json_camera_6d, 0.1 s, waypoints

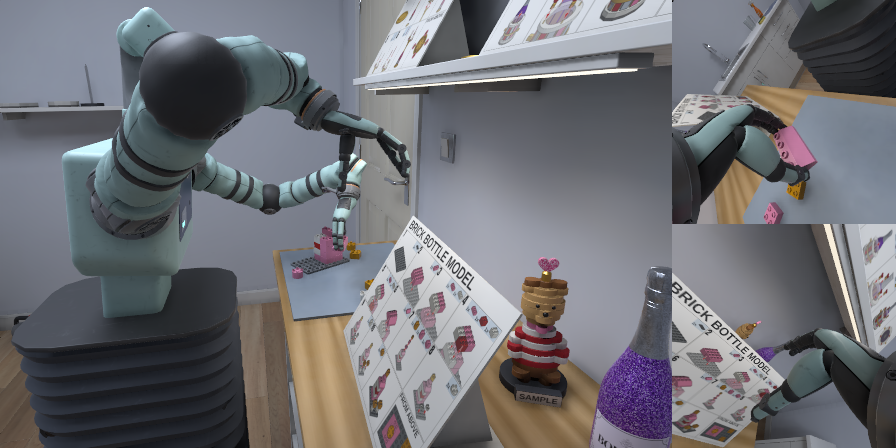R 57 -71 649, 23 97 5, 97 -22 -14, 81, tips 13 -10 103, 18 89 104, 3 89 105. L 12 45 1111, 2 96 29, 20 -29 94, 59, tips 13 -5 104, 18 -76 106, 3 -76 105. Base. Camera 504, -2 -96 -29
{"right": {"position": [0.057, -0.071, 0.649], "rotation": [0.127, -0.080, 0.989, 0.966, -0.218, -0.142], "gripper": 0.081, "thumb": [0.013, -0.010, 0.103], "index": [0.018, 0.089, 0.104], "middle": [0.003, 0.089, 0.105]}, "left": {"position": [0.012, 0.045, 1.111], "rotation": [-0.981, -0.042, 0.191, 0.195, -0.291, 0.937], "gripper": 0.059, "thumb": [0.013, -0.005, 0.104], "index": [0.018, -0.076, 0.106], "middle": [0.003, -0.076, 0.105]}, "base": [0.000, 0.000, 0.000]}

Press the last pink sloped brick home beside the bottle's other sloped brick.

{"right": {"position": [0.056, -0.071, 0.650], "rotation": [0.124, -0.079, 0.989, 0.967, -0.215, -0.138], "gripper": 0.081, "thumb": [0.013, -0.010, 0.103], "index": [0.018, 0.089, 0.104], "middle": [0.003, 0.089, 0.105]}, "left": {"position": [0.006, 0.026, 1.126], "rotation": [-0.998, -0.003, 0.059, 0.057, -0.294, 0.954], "gripper": 0.044, "thumb": [0.013, -0.017, 0.104], "index": [0.018, -0.072, 0.107], "middle": [0.004, -0.069, 0.104]}, "base": [0.000, 0.000, 0.001]}
